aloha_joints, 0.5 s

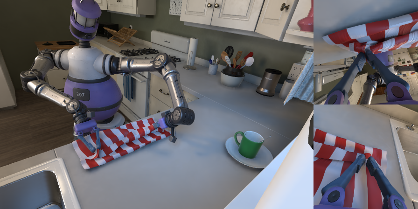R joints 85 -19 -100 54 42 -30 -123, 593 294 943, 60 65 -47, 73 -68 0, 6. L joints -58 126 15 57 155 -110 24, 394 527 958, -53 -53 -67, 71 -71 0, 2. Torso joints 189. Camera 1100 587 1471, -87 -9 -49, -14 99 7
[-1.009, 2.205, 0.269, 0.988, 2.706, -1.915, 0.419, 0.02, 1.478, -0.323, -1.742, 0.940, 0.738, -0.530, -2.148, 0.06, 0.189]

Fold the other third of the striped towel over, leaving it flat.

[-1.009, 2.206, 0.269, 0.988, 2.706, -1.915, 0.419, 0.00, 1.477, -0.329, -1.743, 0.929, 0.745, -0.525, -2.154, 0.00, 0.189]
